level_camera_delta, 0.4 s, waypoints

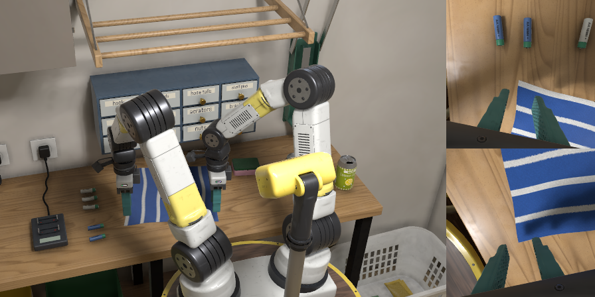R 16 1233 1481, 0 100 0, -11 0 99, 37. L -260 1232 1451, 0 100 0, -11 0 99, 37. Camera 1305, 2 57 82, 100 -3 0

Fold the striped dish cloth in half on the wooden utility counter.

R498555503 L499555501
